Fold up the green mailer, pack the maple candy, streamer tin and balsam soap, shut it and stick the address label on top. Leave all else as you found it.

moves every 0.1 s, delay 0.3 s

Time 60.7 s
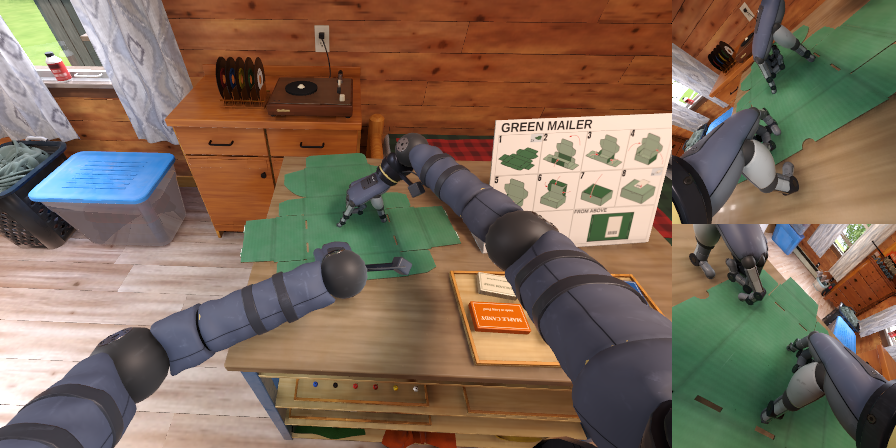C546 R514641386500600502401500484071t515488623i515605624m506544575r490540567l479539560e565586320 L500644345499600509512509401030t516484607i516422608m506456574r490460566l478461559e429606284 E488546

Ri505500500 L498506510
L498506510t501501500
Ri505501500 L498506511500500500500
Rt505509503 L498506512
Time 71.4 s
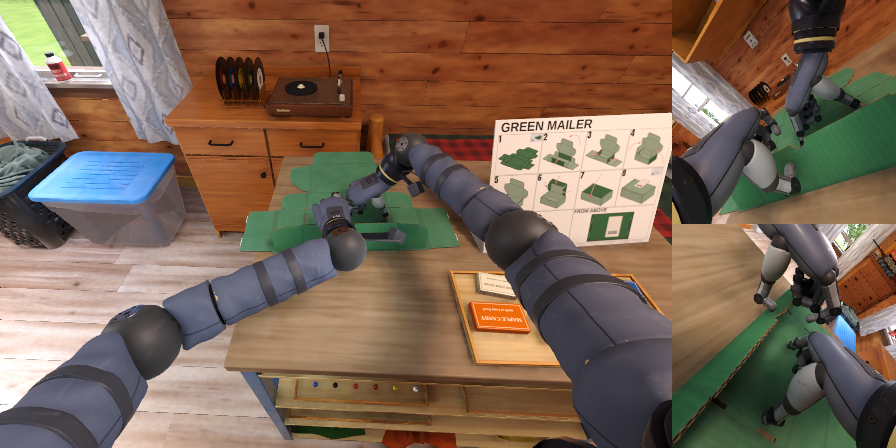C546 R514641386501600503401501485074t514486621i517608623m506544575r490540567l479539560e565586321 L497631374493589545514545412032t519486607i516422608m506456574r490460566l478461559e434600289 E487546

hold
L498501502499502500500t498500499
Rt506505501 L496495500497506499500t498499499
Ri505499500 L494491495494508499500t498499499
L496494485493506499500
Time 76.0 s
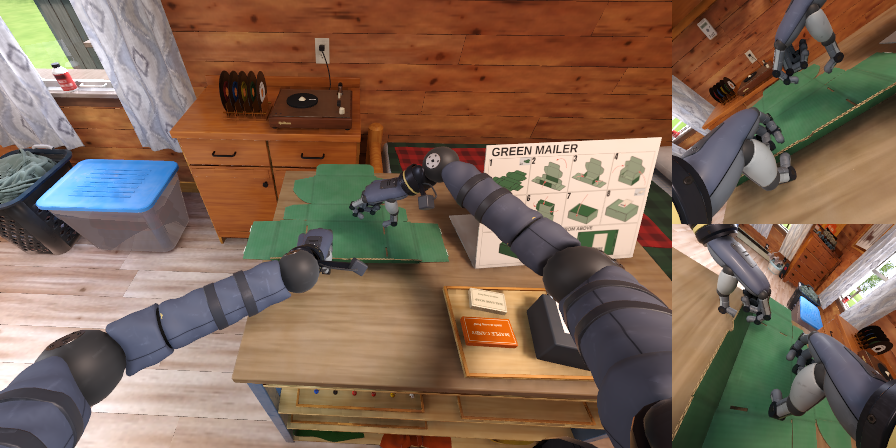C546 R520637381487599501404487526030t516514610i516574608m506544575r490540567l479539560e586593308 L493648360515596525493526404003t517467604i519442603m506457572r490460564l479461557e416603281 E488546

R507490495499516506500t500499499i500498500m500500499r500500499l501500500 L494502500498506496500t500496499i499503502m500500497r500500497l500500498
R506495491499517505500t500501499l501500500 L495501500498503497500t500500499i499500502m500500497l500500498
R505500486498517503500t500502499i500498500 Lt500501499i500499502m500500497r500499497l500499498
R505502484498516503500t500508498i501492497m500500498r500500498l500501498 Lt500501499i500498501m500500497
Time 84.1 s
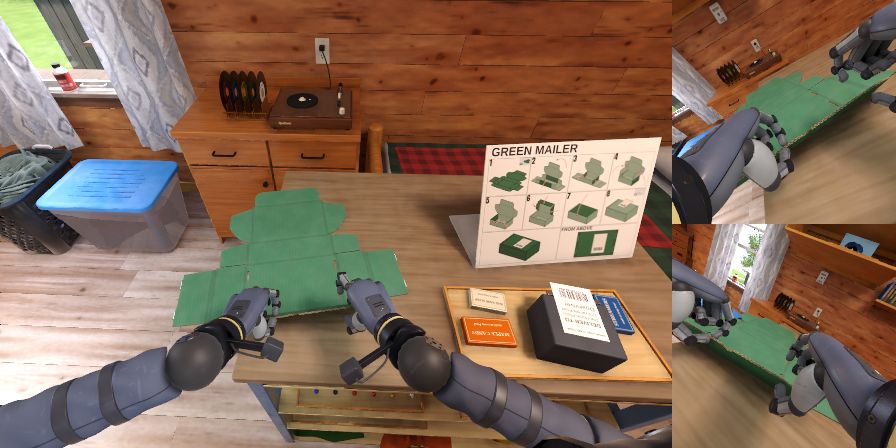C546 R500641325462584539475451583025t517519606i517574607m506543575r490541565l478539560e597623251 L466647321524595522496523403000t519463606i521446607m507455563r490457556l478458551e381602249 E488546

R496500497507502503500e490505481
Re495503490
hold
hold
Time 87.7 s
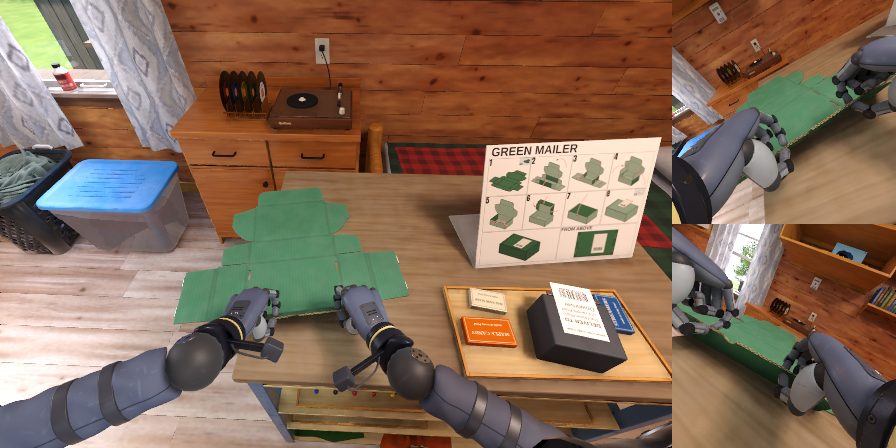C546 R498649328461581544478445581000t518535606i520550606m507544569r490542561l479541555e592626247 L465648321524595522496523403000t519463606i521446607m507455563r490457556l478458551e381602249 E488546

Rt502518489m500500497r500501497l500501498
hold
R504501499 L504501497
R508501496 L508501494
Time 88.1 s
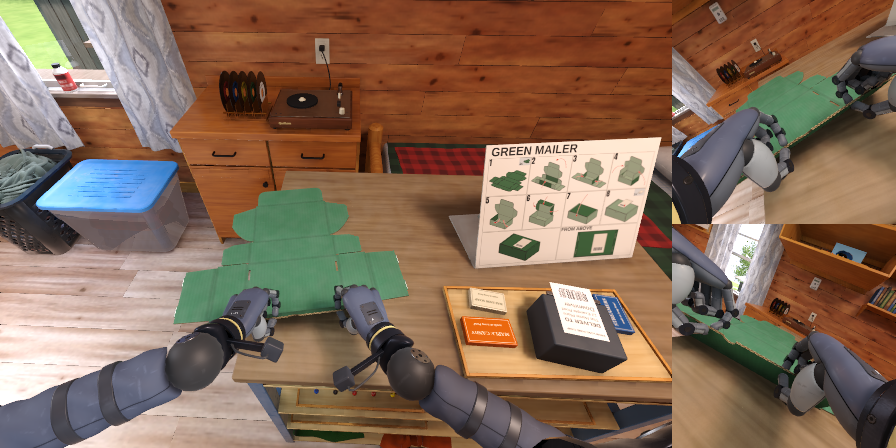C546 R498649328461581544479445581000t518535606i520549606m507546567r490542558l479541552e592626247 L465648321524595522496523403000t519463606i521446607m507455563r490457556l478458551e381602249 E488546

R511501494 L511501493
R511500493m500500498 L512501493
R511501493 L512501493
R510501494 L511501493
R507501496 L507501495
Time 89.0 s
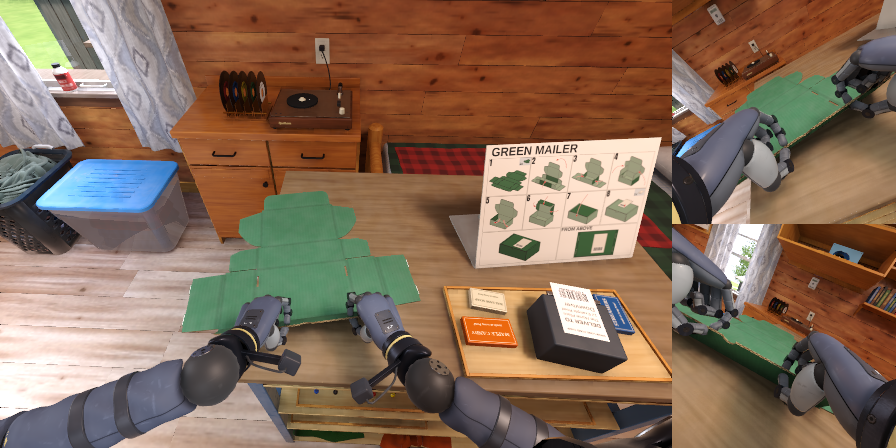C546 R505649324461581545479445581000t518535606i520550606m507547564r490543557l478542551e598622241 L472648317524595522496523403000t519463606i521446607m507455563r490457556l478458551e385607250 E488546

L500500500500500500500t503481484i500512496
hold
hold
hold
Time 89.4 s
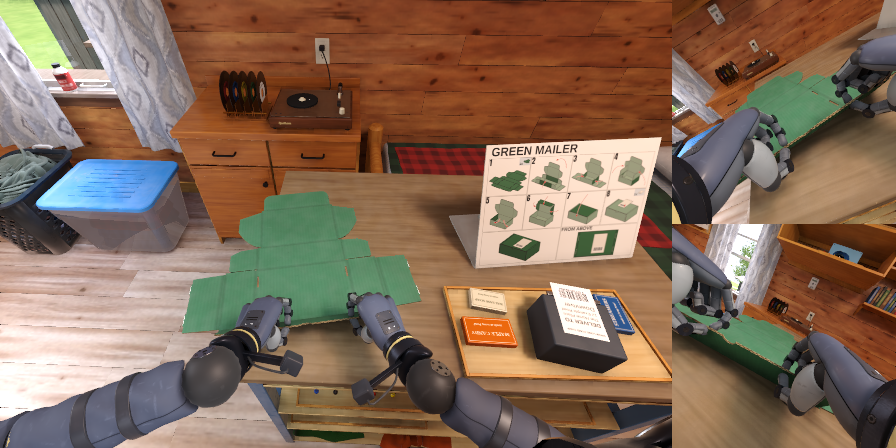C546 R505649324461581545479445581000t518535606i520550606m507545563r490543557l478542551e598622241 L472648317523595522497523403000t519463606i521446607m507455563r490457556l478458551e385607250 E488546

L500500500500500500500
hold
hold
hold
hold
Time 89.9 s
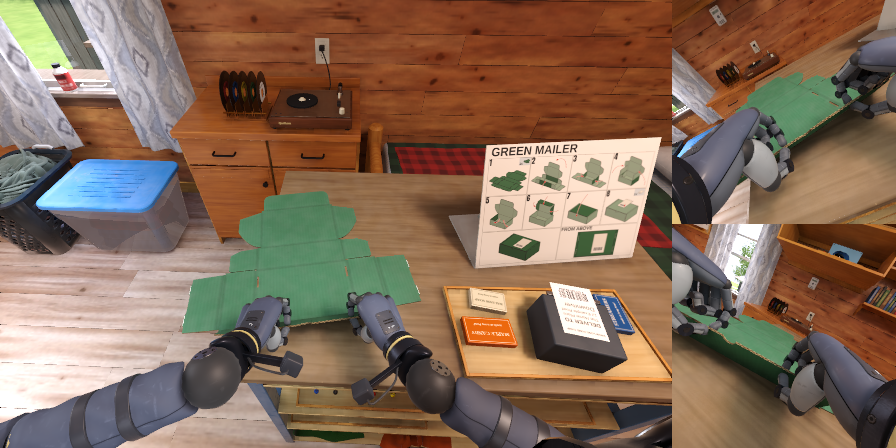C546 R505649324461580545479445581000t518535606i520550606m507545563r490543557l478542551e598622241 L472647317524594523497524403000t519463606i520446608m507455563r490457556l478458551e385607249 E488546

Rt501510494i502492495 Lt502488493i501506498
Rt500501500i500499500 Lt500499499i500501500
Rt500499500i500501500 Lt500501500i500499500
Rt500497500i500503500 Lt500502499i499497500
Rt500496501i499504500 Lt500503499i499496500
R500500501500499500500t500493500i499510501m500500502r500499502l500499501 Lt500507500i499492500m500501502r500501502l500501501
R500500500t499487500i498518501m500499506l500499503 Lt499513501i499486500m500501506r500502503l501502503
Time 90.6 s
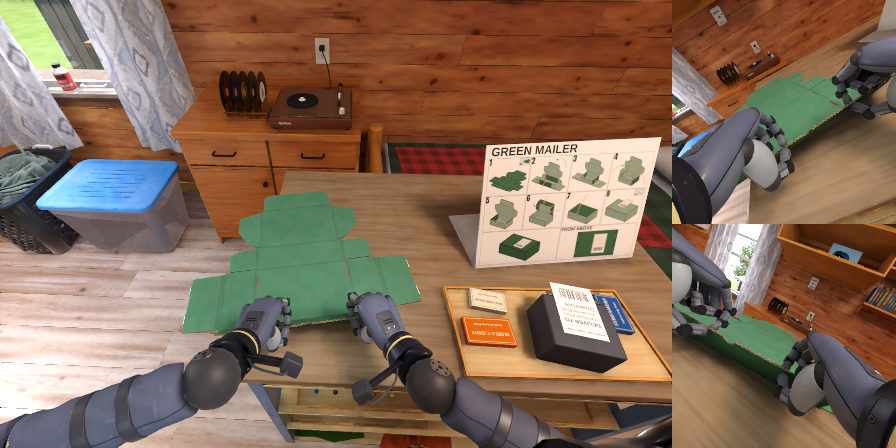C546 R505649324461581545479445581000t518534607i520550606m507545563r490543557l478542551e598622241 L472647316524594523497524403000t519464607i520446608m507455563r490457556l478458551e385607249 E488546

R500500500500500500500t498483505i497523501m500499506r500498506l500499503 Lt497519504i497480502m500502507r500503504l501502506
Rt498489501m500499510r500500504l501499506 Lt496516510i497476513m500500506r500501506l500501504
R499500500t498496499m499500508r500499503 Lt498519516i498478517m500500505
Rm500500505r500500502l500499504 Lt500524513i499479512r500500504l500500502
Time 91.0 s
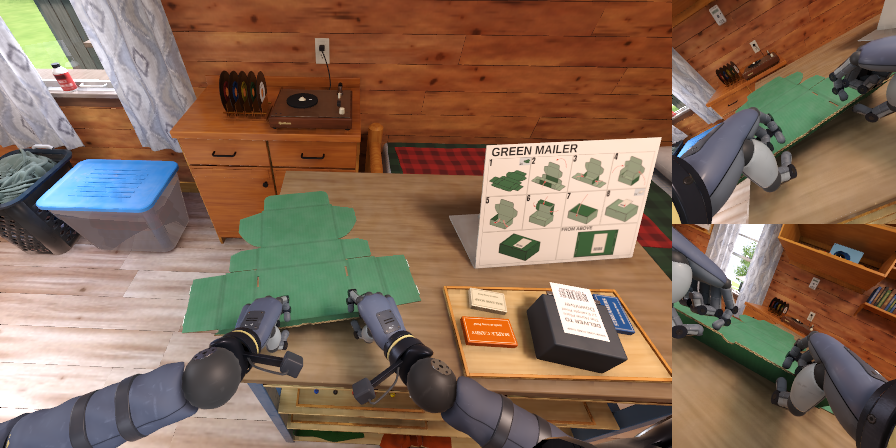C546 R505649324461581544478445581012t518526607i518561607m507544565r490542558l478541552e599622241 L472648316524594522497524403011t519472606i518436608m507456566r490458558l478459552e385607249 E488546

Rt500500499m500500501r500500502l500500502 Lt502522506i500486503
Rr500500502l500500501 Lt500514500i500490499m500500501r500500502
Rr500500502 Lt499506499l501500501
hold
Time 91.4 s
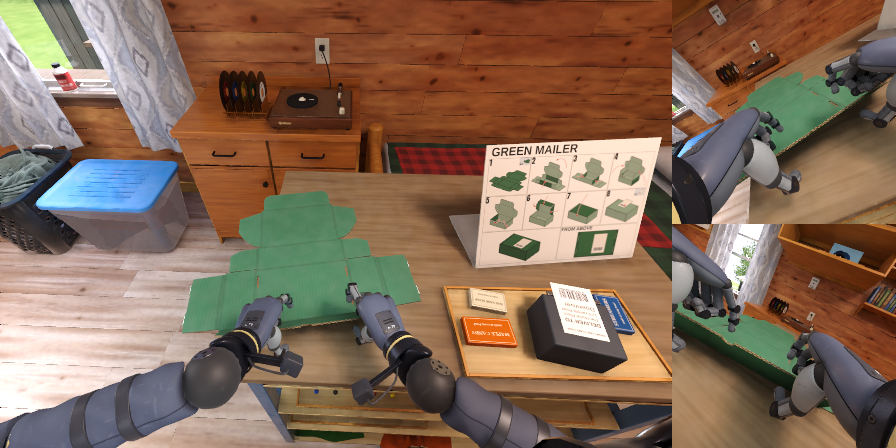C546 R505649324461581544478445581030t515516608i516578608m506543575r490541563l479539558e598622241 L472647316524594522497524403053t516498623i515405625m507457573r490460564l478460557e385607249 E488546

Rr500500501 Li500499500
Ll500501501
hold
hold
hold
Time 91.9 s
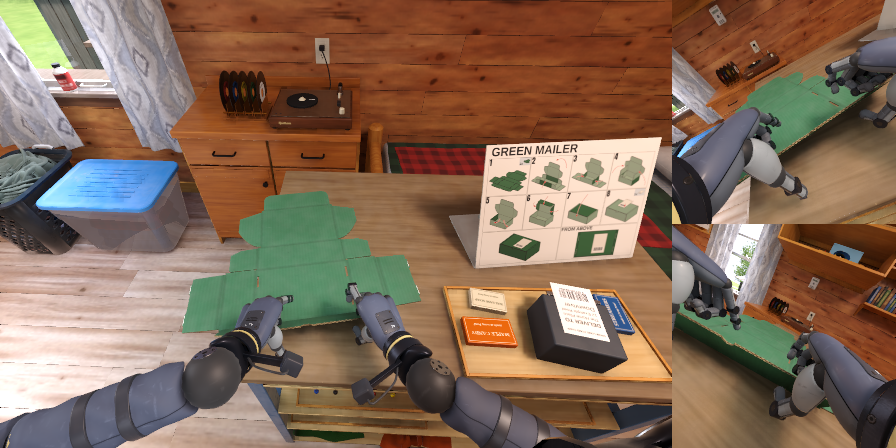C546 R505649324461581544478445581030t516516607i516578608m506543575r490541565l479539559e598622241 L472647316524594523497524403072t515512623i515394624m507457574r490460566l479460559e385607249 E488546

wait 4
L500492501499501501500
R500500500499501498500 L499476502499503501500
R500500501499502497500 L498468505499506501500
R500499501499503497500 L497474510500510502500
R500499500499503498500 L496484513501514503500
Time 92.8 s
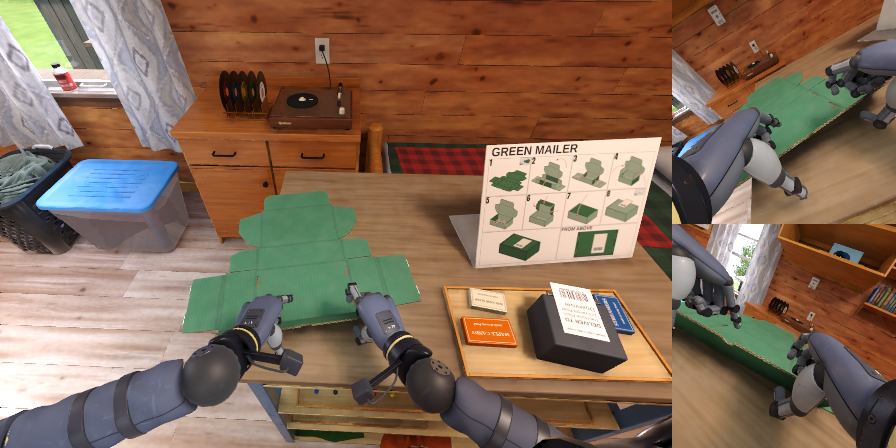C546 R505649324461581544478445581030t516516607i516578608m506543575r490541566l479539559e598622241 L473645317523595522496523403072t515512623i515395624m507457574r490460566l478461559e385607250 E488546

R499499501499502498500 L495491515501516503500
R499500501499502497500 L496493515501516503500
R500500501499503497500 L495494515501515503500e491474511
R500499501499503497500 L495495515501515503500
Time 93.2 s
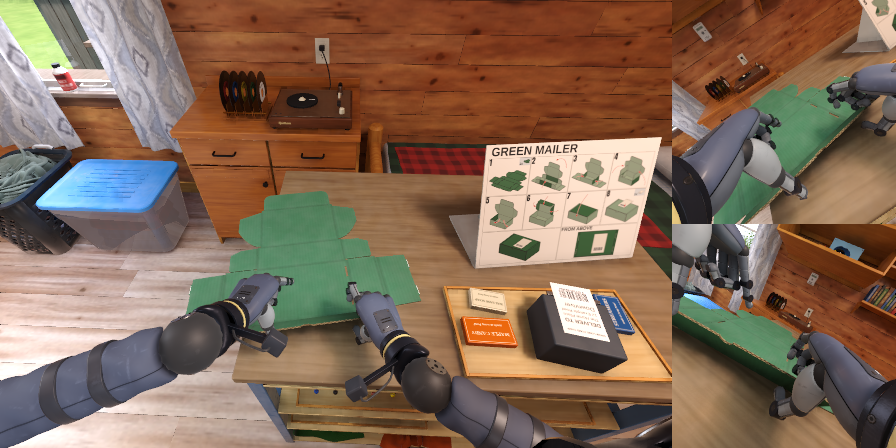C546 R505649324466583544479447583030t516516607i516578608m506543575r490541566l479539559e597623242 L471635321523596518479523405072t515512623i515395624m507457574r490460566l478461559e381599255 E488546

R500499501499502497500 L495495515501515503500
R500500501498502497500 L496495514501516503500
R500500501498503497500 L496496515501516503500
R499499501499503498500 L497497515500515503500
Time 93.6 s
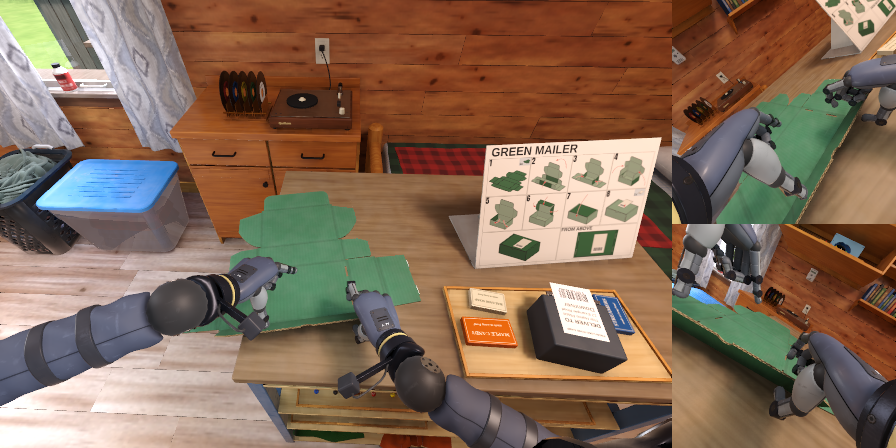C546 R505649325471585544480450584030t516516607i516578608m506543575r490541566l479539559e595625243 L469633327522596514457523413072t515512623i515395624m507457574r490460566l478461559e377588259 E488546

R499499500499502497500 L498499515500515503500
R500500500499502497500 L498502515500515504500
R500500501499503497500 L499506515500515505500
R500500502499503497500 L500509515500515505500
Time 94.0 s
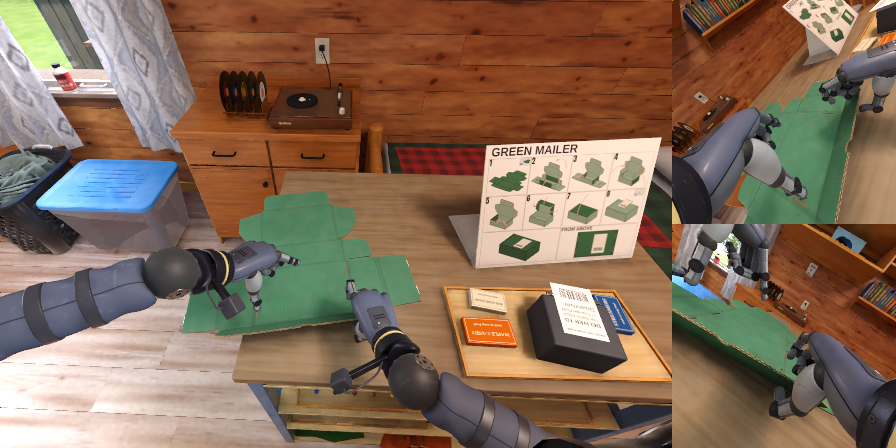C546 R505649325476587544481452586030t516516607i516578608m506543575r490541566l479539559e592626244 L468632333521597510437521425072t515512623i515395624m507457574r490460566l478461559e377578265 E488546

R500499501499502498500 L501511515499515505500
R500499501499502498500 L502512515499515506500
R500499501499503497500 L502512515499515506500
R500500501499503497500 L502512514499515506500e520506517
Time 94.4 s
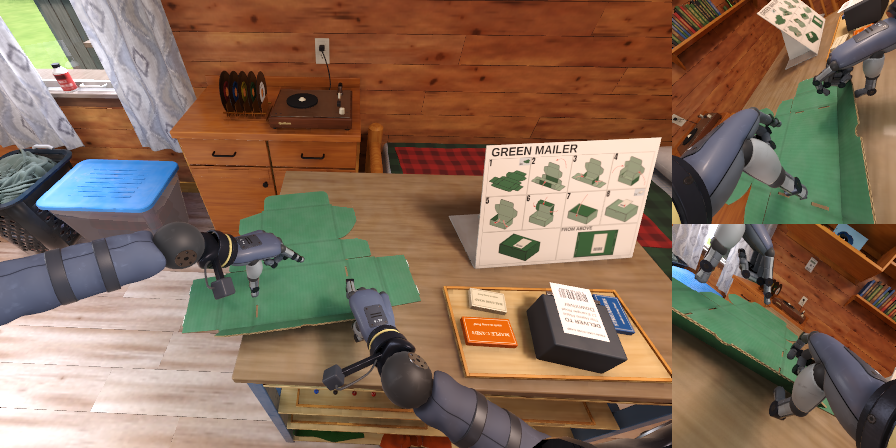C546 R505649326482588543482454587030t516516607i516578608m506543575r490541566l479539559e589628244 L467635340516599506421516441072t515512623i515395624m507457574r490460566l478461559e380570273 E488546

R499500500499502497500 L502512515500515506500
R499500501498502497500 L502512515500515506500
R500499501499503497500 L502513514499514506500
R500499501499503497500 L501515514500514505500
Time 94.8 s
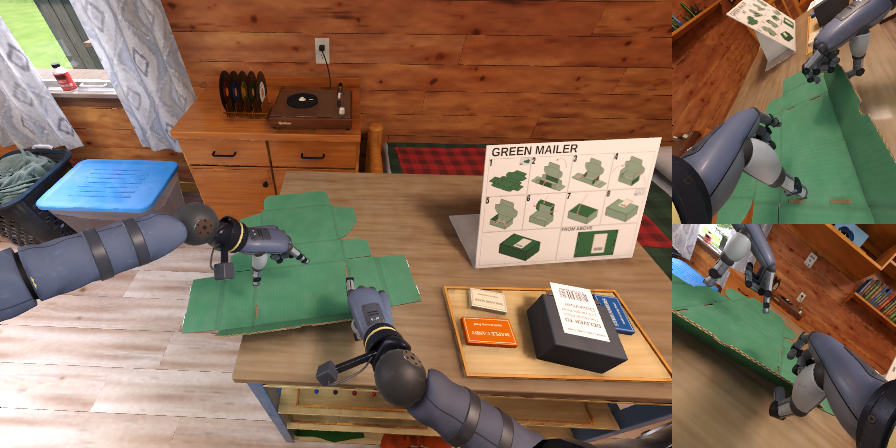C546 R506648326487590542484456588030t516516607i516578608m506543575r490541566l479539559e587629245 L468640346508600502409508459072t515512623i515395624m507457574r490460566l478461559e388572280 E488546

R500500500499502498500 L501520513500513505500
R500500501499502498500 L501524509500509504500
L501524504500504502500
L500521501
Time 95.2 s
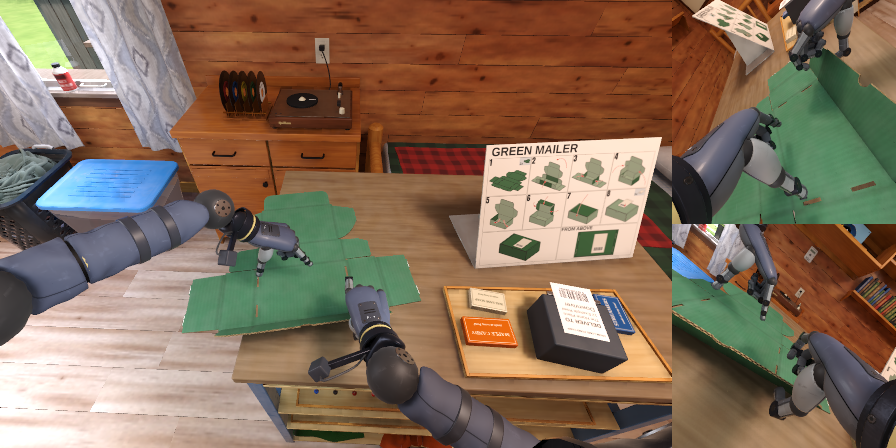C546 R505648326492591541486458590030t516516607i516578608m506543575r490541566l479539559e583630245 L468646352500600500402500479072t515512623i515395624m507457574r490460566l478461559e399576287 E488546

L500516500
L500514500
R500500500 L500516499
L500519499
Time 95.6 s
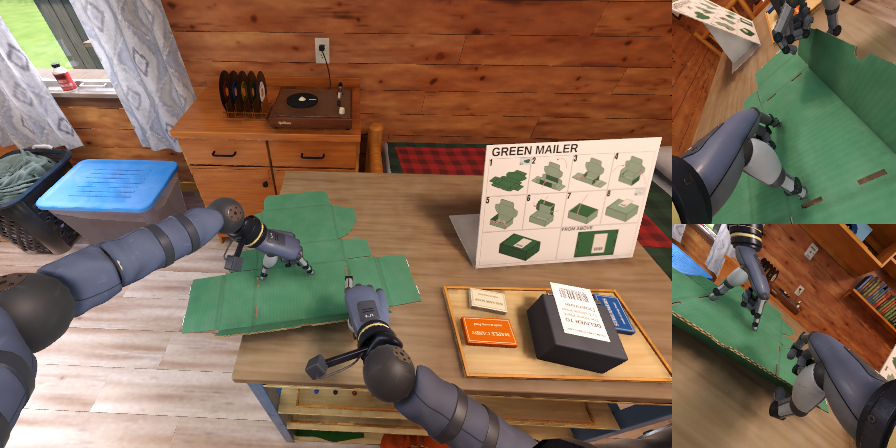C546 R506648326494591540486459590030t516516607i516578608m506543575r490541566l479539559e582631246 L468655354498600500401498485072t515512623i515395624m507457574r490460566l478461559e406582289 E488546

hold
Lt500498501
L499519500i501498500
Lt500497501
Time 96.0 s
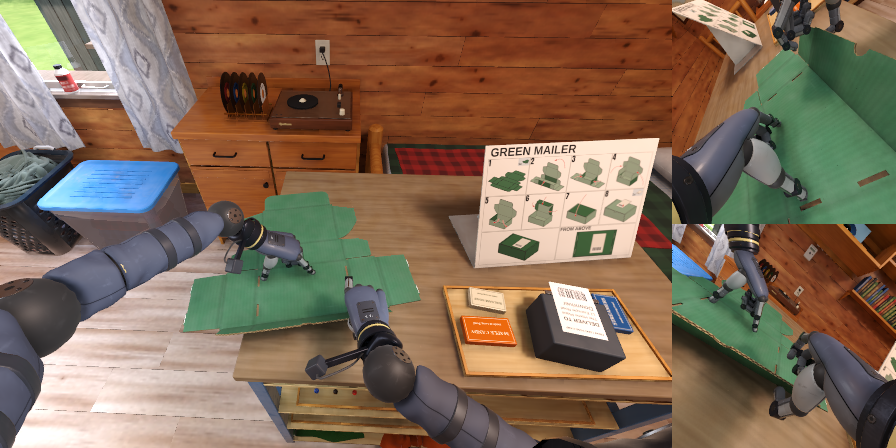C546 R506648327494591541486459590030t516516607i516578608m506543575r490541566l479539559e582631247 L468656355500600501401500485073t515514622i515395624m507457574r490460566l478461559e407584290 E488546

Lt500496501
hold
hold
R500502505 Lt500495502
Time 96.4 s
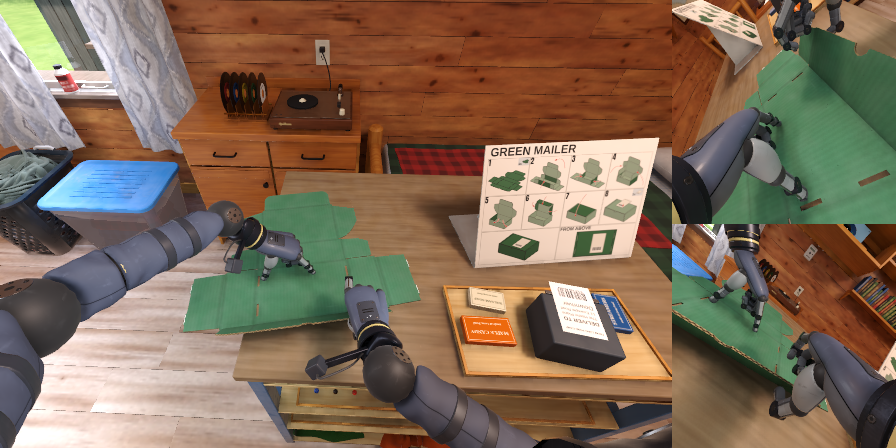C546 R506648327494591541486459590030t516516607i516578608m506543575r490541566l479539559e582631247 L468656356500600501401501485073t515514622i515395624m507457574r490460566l478461559e407585290 E488546

R501502507 Li500499500
R501502507
hold
Lt499495501
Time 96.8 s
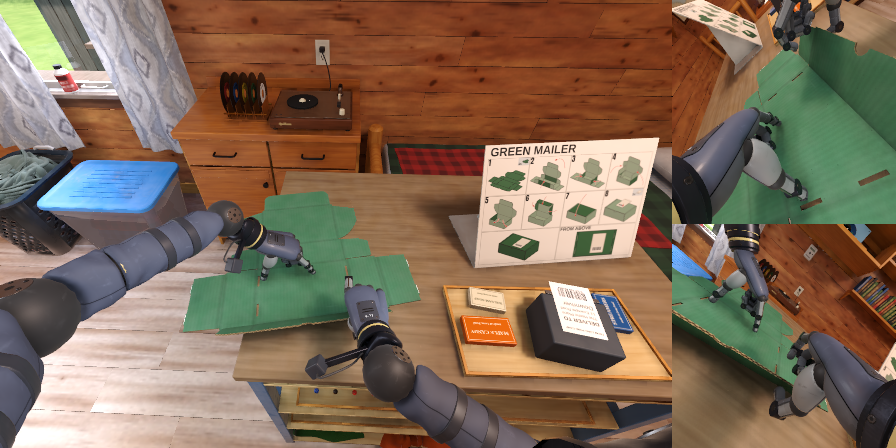C546 R506648327494591541486459590030t516516607i516578608m506543575r490541566l479539559e582631247 L468656356500600501401500485073t516514622i516394623m507457574r490460566l478461559e407584290 E488546

hold
R499501505 Lt499494502
R498495516e497500514 Li499500500
R496488529e492501526
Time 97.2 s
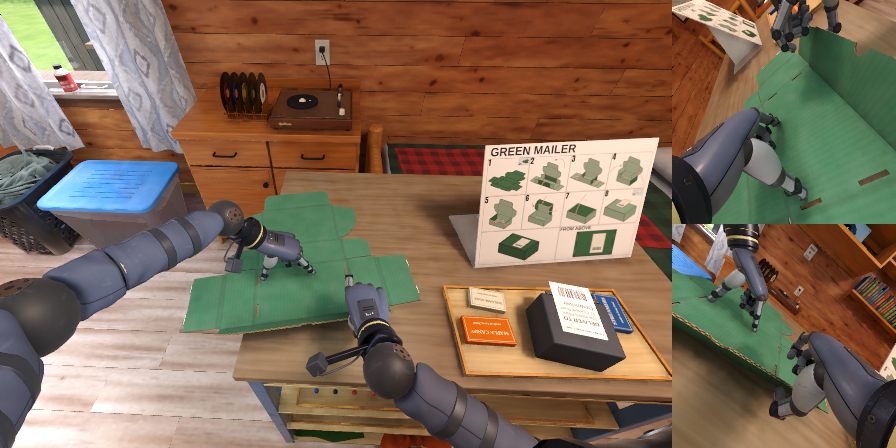C546 R506648328494591541486459590030t516516607i516578608m506543575r490541566l479539559e582631248 L468656356500600501401500485073t515514622i516394624m507457574r490460566l478461559e407584290 E488546

R495487537502500500500e490501527
R494492540505500501500t500501499e490501523 Lt500493502
R495503539e491500520
R496513537t500502499e492499518
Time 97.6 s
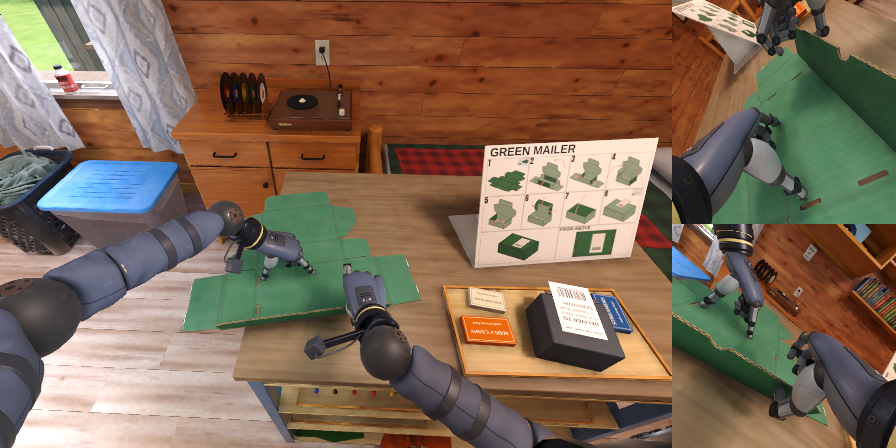C546 R504645335494591541486458590031t516515608i516578608m506543575r490541566l479539559e580632254 L468656356500600501401500485073t515513623i515394624m507457574r490460566l478461559e407584290 E488546

R497513526t500502499e494499512
R499507511 Li501500500
R501499495498500500500
R503494484495500499500 Lt499492502i503500500
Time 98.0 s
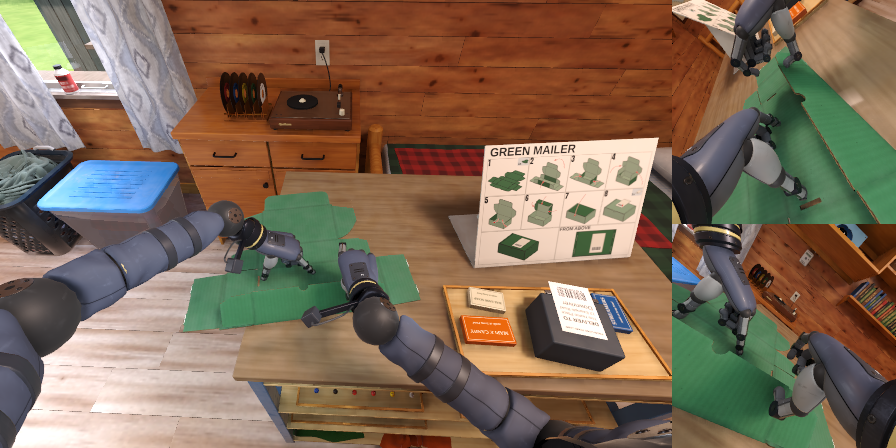C546 R502645348493589545487454588030t516515607i516578608m506543575r490541566l479539559e576632263 L468656356500600501401500485073t515513623i515394623m507457574r490460566l478461559e407584290 E488546

R504495476493500499500 Li503500500
R504499472493500499500 Li503500500
R504506472494500499500t500499500e507500485 Li503499500
R504510474495500499500e509500484 Li504499500
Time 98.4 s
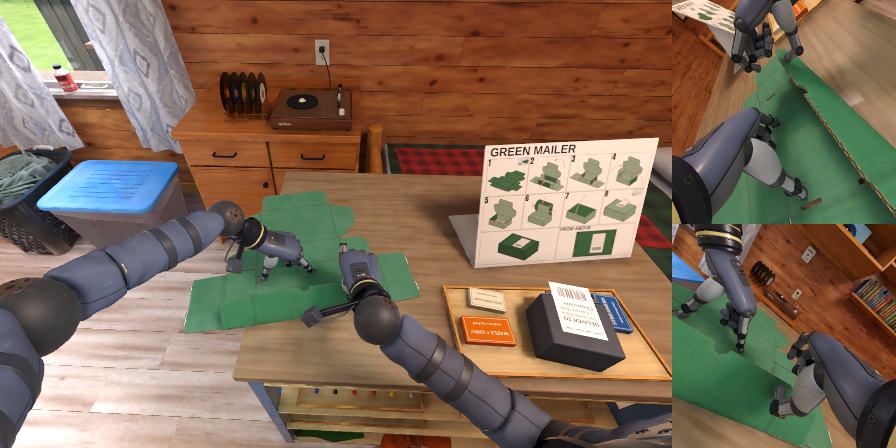C546 R503644345494591541486458590028t516517606i516578608m506543575r490541566l479539559e576632262 L468656356499600501401500484073t515514623i514395624m507457574r490460566l478461559e407584290 E488546

R503509484t500499500 Lt499492501
R501505495 Lt499493501
Rt500499500 Lt498494501
hold
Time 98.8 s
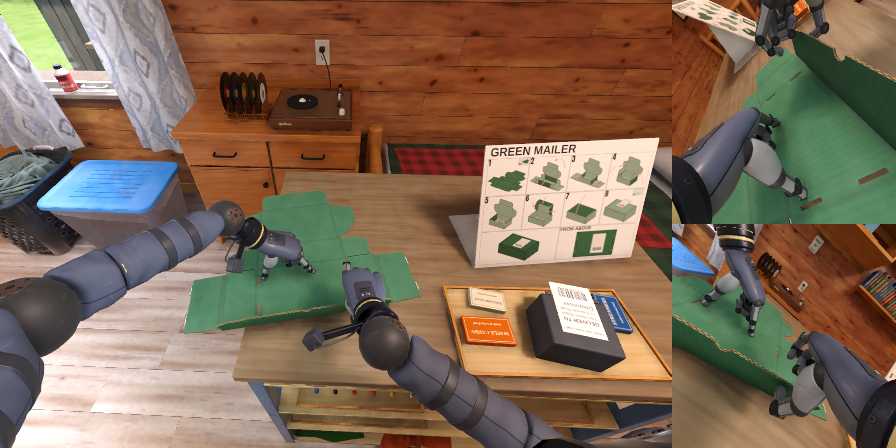C546 R505645332495594535486465593029t516517607i516578608m506543575r490541566l479539559e579632256 L468656356499600502401500484073t516513623i514395624m507457574r490460566l478461559e407584290 E488546

hold
Li503500501
Lt497494501
R500502502
Li503502501
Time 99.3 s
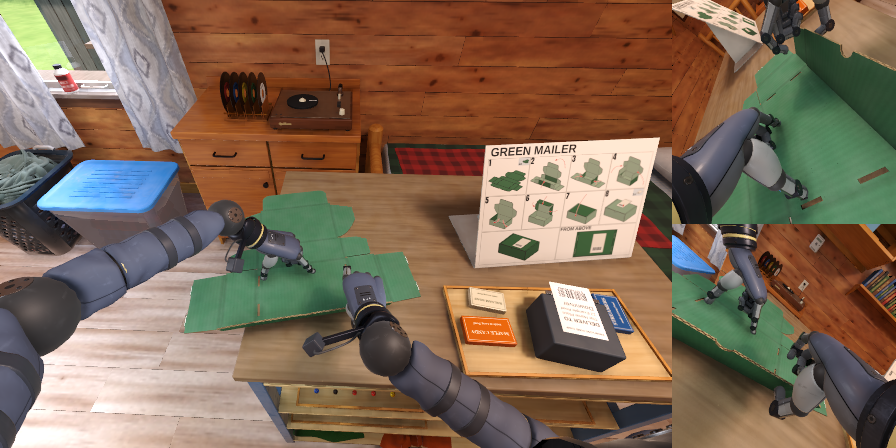C546 R505646331495594535486465593029t516516607i516578608m506543575r490541566l479539559e579632254 L468656356499600501401499484073t516513622i515394623m507457574r490460566l478461559e407584290 E488546

hold
Lt496495501i503503502
Li503504502
hold
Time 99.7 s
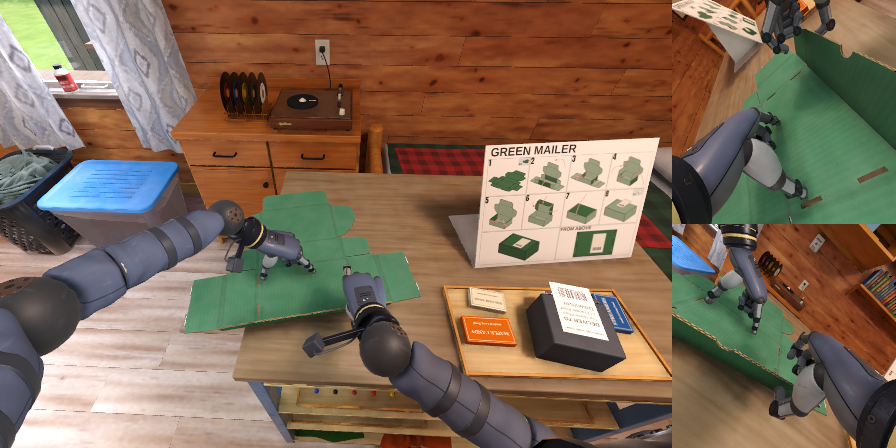C546 R505646331495594535486465593029t516516607i516578608m506543575r490541566l479539559e579632254 L468656356499600501401499484073t516512622i515392623m507457574r490460566l478461559e407584290 E488546

hold
Li503504502
hold
R501502503499499500500 Lt496494501
R509505504497494499500
R519509506494488498500
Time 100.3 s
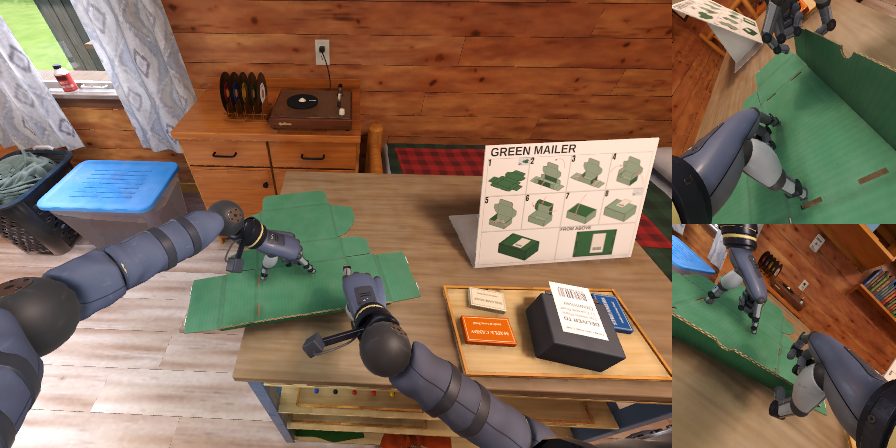C546 R505646331495594535486465593029t516516607i516578608m506543575r490541566l479539559e579632254 L468656356499600501401500483073t516513622i515394623m507457574r490460566l478461559e407584290 E488546

R526511507492485498500
R527510507491484498500 Li503505502
R521506512492483498500 Lt495494500
R513501520492483497500
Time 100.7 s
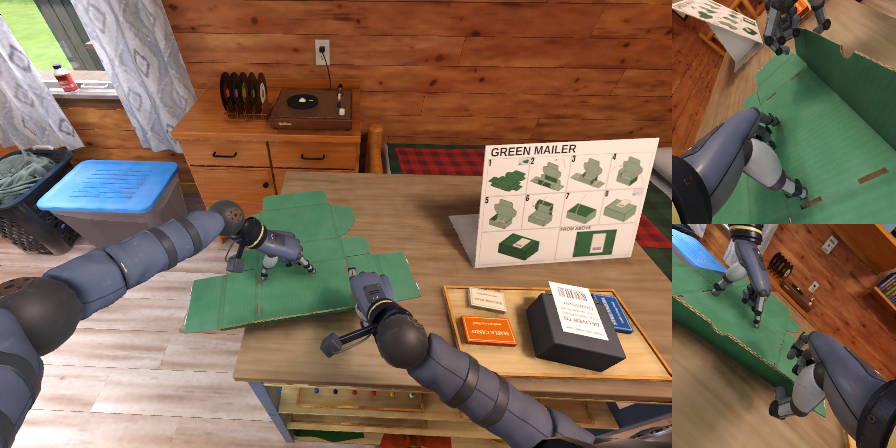C546 R510648332494596529475471592029t516516607i516578608m506543575r490541566l479539559e586628256 L468656356499600501401499483073t516513622i515393623m507457574r490460566l478461559e408584290 E488546

R504497526493483497500 Li503506502
R497494527495483498500 Lt494494501
R491494523497482499500 Lt495494501
R486494518498481500500 Lt493493501
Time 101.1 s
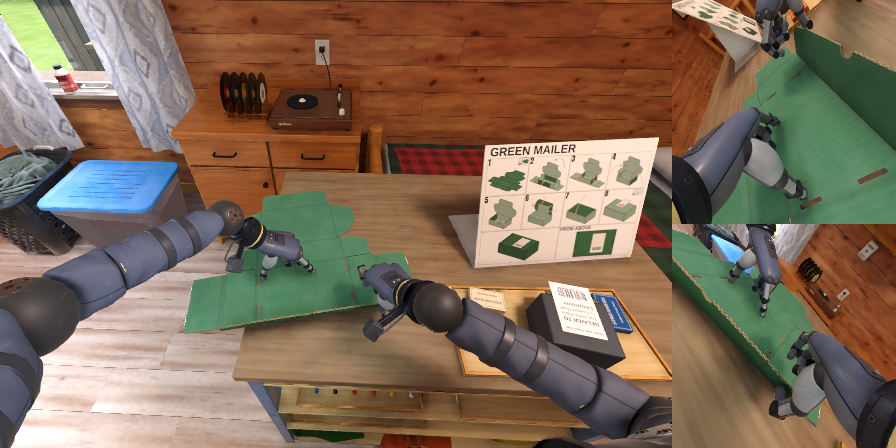C546 R517649336492598516452482586029t516516607i516578608m506543575r490541566l479539559e602616266 L468656356499600501401499483073t515513622i515393623m507457574r490460566l478461559e407584290 E488546

R482496514499481500500 Lt494493501i503507503
R480497511499482500500
R478499508499482501500
R477500505499482501500
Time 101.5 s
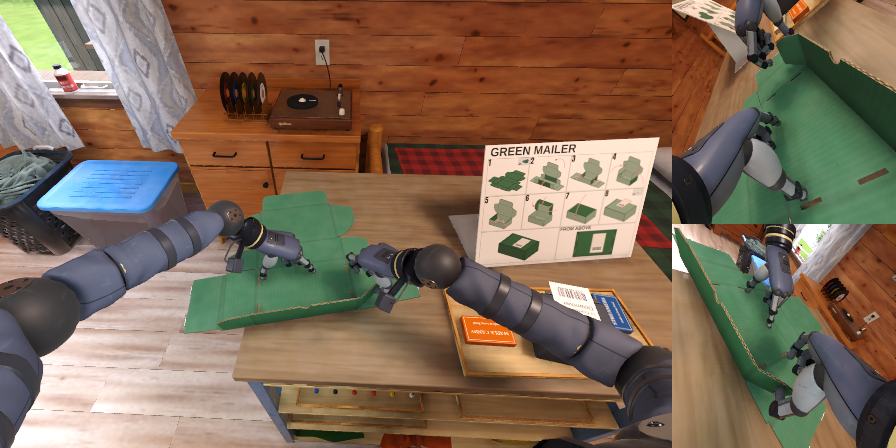C546 R513646344491599510430486570030t516516607i516578608m506543575r490541566l479539559e603609280 L468656356500600501401500483074t515514622i515393623m507457574r490460566l478461559e407584290 E488546

R477503501500482500500t500501500 Lt495493501
R477505499500481500500 Li504507502
R477506496499481500500
R478507495499482500500
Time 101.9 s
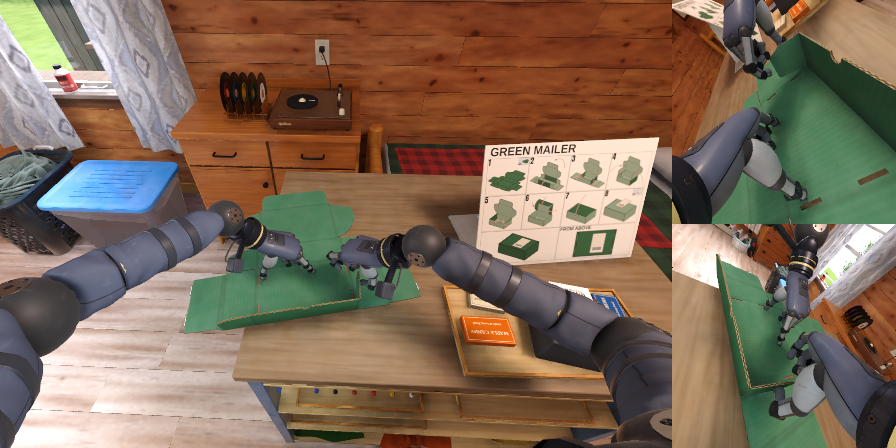C546 R505645345488599508416486552030t516516607i516578608m506543575r490541566l479539559e599606289 L468656356499600501401500483074t515514622i515394624m507457574r490460566l478461559e407584290 E488546

R481508491500482500500
R483508487500482500500 Lt494493501i503508503
R486508483499482500500 Li503509503
R487509479499482500500 Li503511504
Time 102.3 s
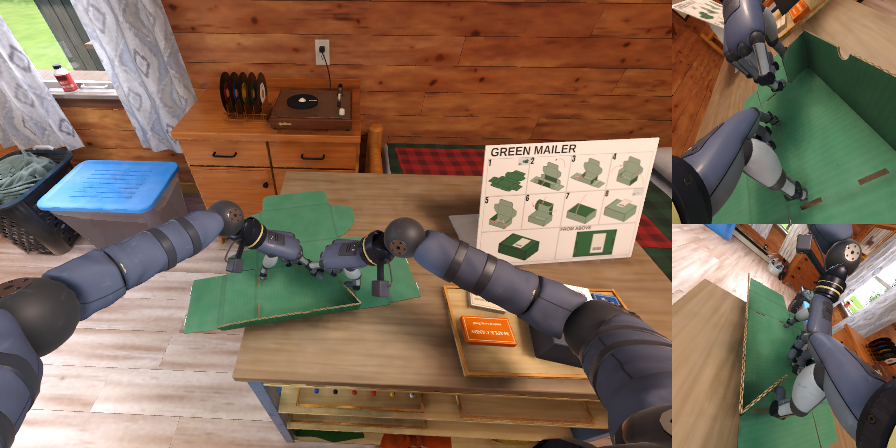C546 R494647342487599504404486524029t515516607i516578608m506543575r490541566l479539559e593606295 L468656356500600501401500483074t515514622i516393623m507457574r490460566l478461559e407584290 E488546

R492508485499488500500 Li503512504
R497504496 Li503514504
R506499512499502500500t501499500
R514494525499506500500 Li503514504
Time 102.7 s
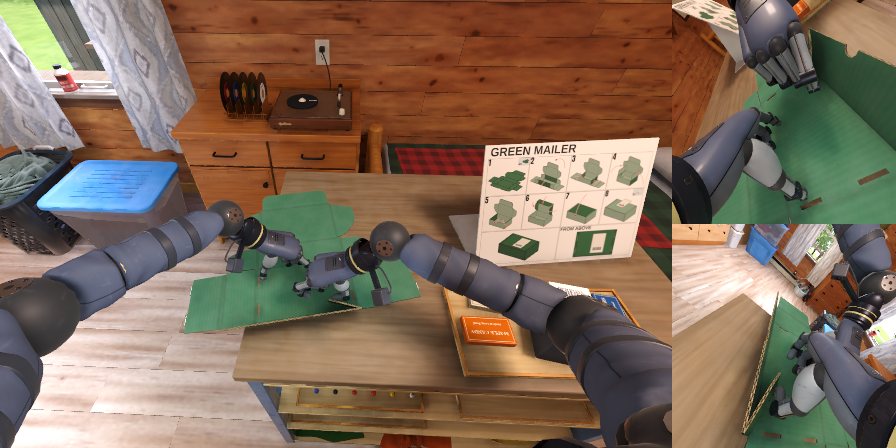C546 R488650333486599500401486498029t516516607i516578608m506543575r490541566l479539559e588607298 L468656356500600501401500483074t515514622i515394623m507457574r490460566l478461559e407584290 E488546

R523491528500509500500 Li503514504
R529491523500510500500 Lt495493501
R531489515500510501500e526486492
R529484511499510500500
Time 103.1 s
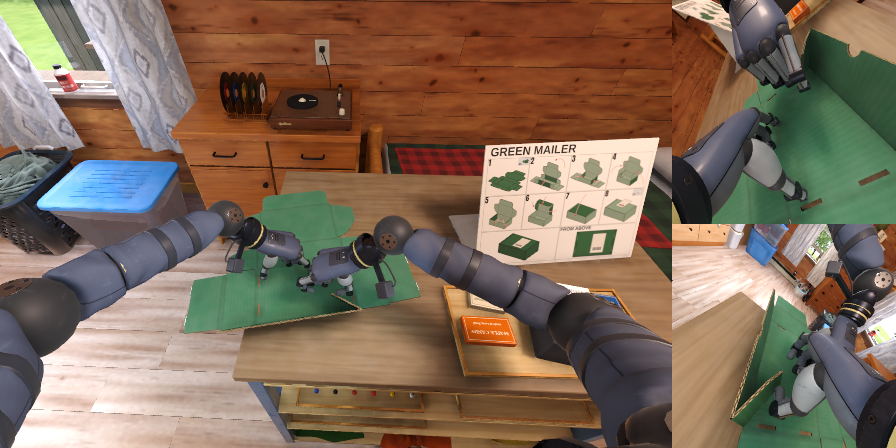C546 R492648338486599501401486502030t516516607i516578608m506543575r490541566l479539559e588606298 L468656356500600501401500483074t515514622i515394624m507457574r490460566l478461559e407584290 E488546

R522480519499507500500t499500500 L499519497501502504500e502502500
R513480532 L499519497504502504500t496493501e497500498
R510489542 L498520497506501504500
R512500545500500498500 L497520497507500505500i503513503
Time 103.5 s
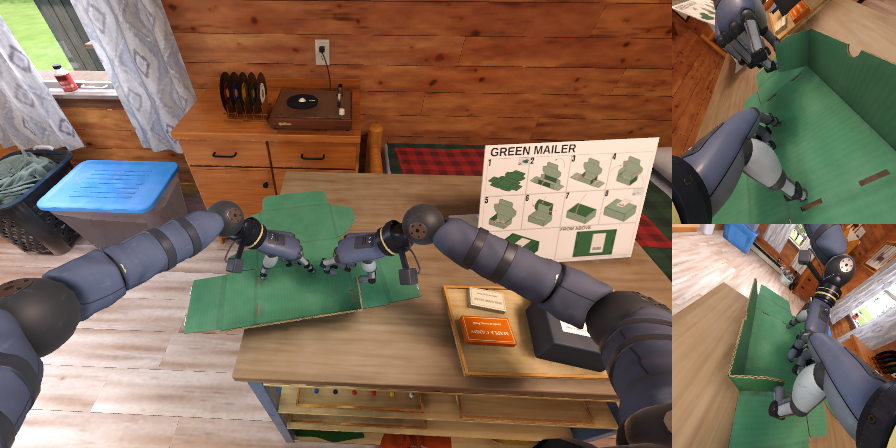C546 R504641344486599503402486517030t516516607i516578608m506543575r490541566l479539559e598600296 L468656356500600502401500483074t515514622i515395624m507457574r490460566l478461559e407584290 E488546

R515511545499501498500 L497520497507501505500t498494501
R514518544499501498500 L498520498507501505500
R511526541500501498500 L498520498507500505500t499495501
R508531538500502498500 L497520499506500505500
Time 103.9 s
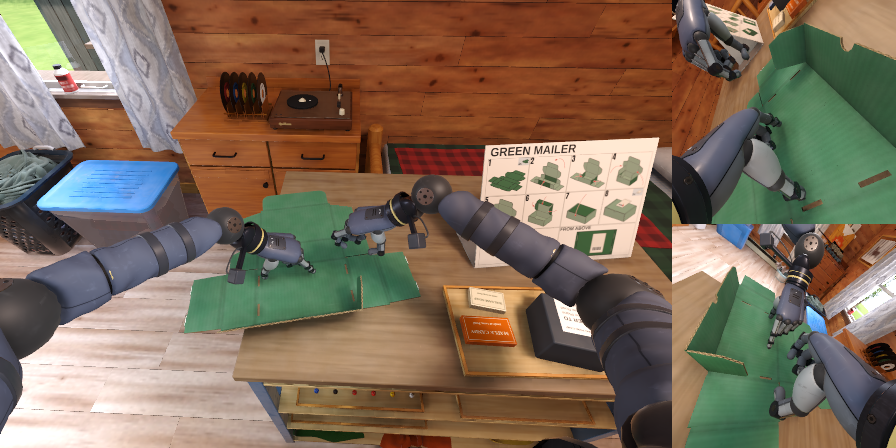C546 R510638360488599503402487518030t516516607i516578608m506543575r490541566l479539559e596597301 L469656356498599513401500483072t513513622i516395624m507457574r490460566l478461559e403582289 E488546

R506535536500502498500 L496521499506500505500t502496500
R504535534500501498500 L496520499506499505500t502496501
R502526524 L497520500504499505500
R501513512 L497520501t503496501
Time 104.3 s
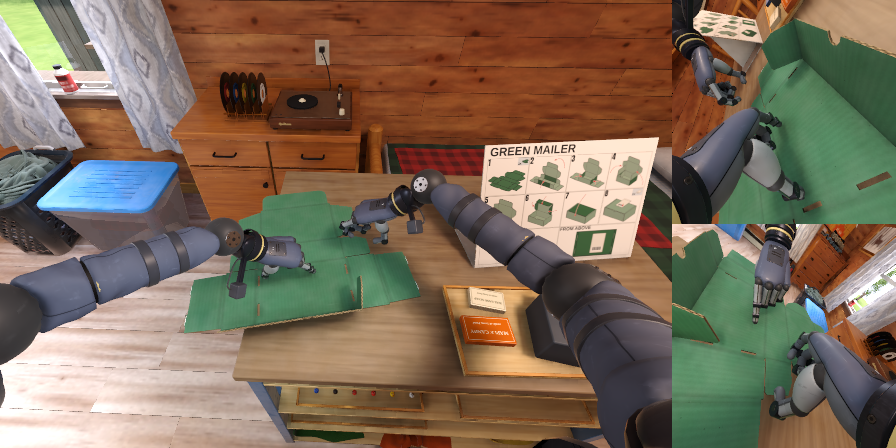C546 R514648375490599502403490520030t516516607i516578608m506543575r490541566l479539559e586598306 L469656356497597525401501483071t512512622i516396624m507457574r490460566l478461559e399582287 E488546

Lt504495501
hold
Lt504496501
Lt505496501
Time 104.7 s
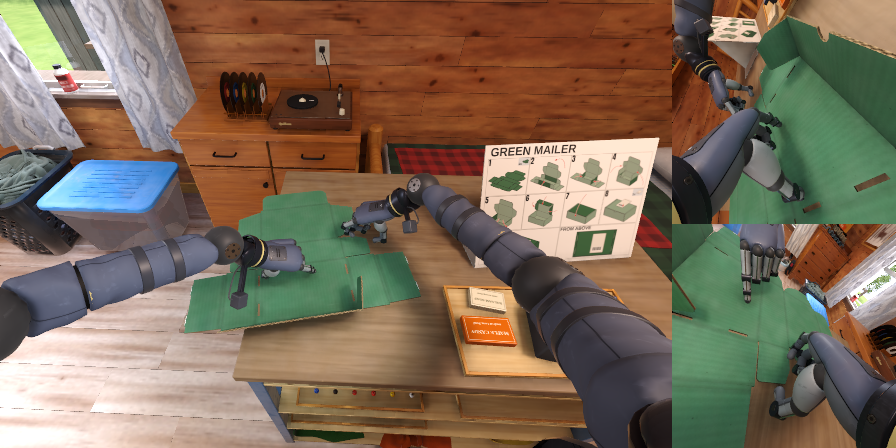C546 R515655382491600502403491520030t516516607i516578608m506543575r490541566l479539559e577599310 L469656355496594533401502483071t511512621i516396624m507457574r490460566l478461559e397581286 E488546

hold
R499504504 Lt506496501
Li502513503
R499504504
R500503504 Lt507496501
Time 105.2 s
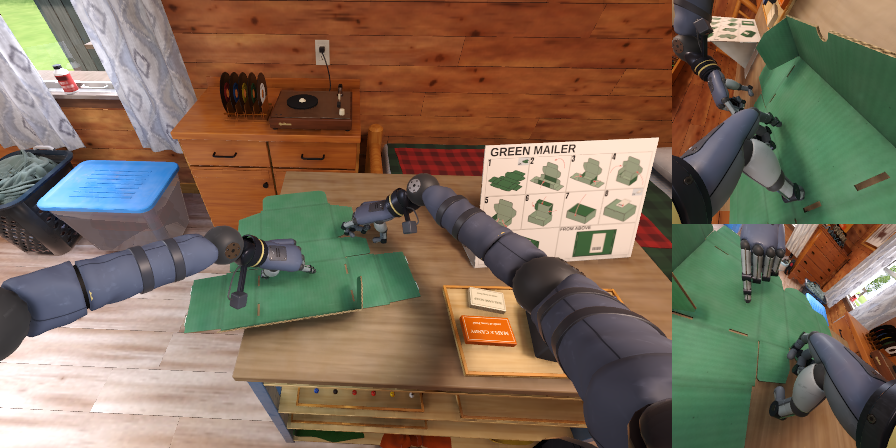C546 R515655382491600503403491520030t516516607i516578608m506543575r490541566l479539559e577599310 L469656355496594533401501483071t512512621i516396624m507457574r490460566l478461559e397581286 E488546

R500503504
Lt508496501
hold
R499506503
R497513504 Lt509497501
R496518504 Li501513503
R494514503
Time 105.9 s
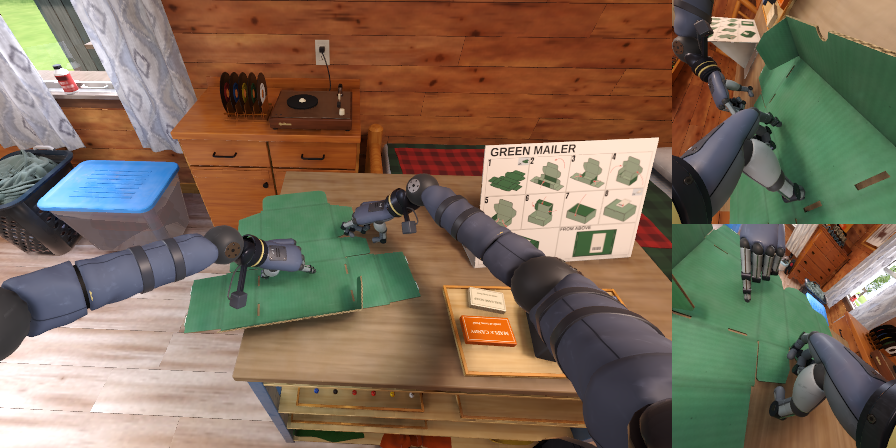C546 R515656383491600503403491520030t516516607i516578608m506543575r490541566l479539559e576599310 L469656355496594533401501484071t512512621i516396624m507457574r490460566l478461559e397581286 E488546

R494507502 Lt510497501
R493507501
R493506501t501500500 Lt511497501
R494504502499500500500
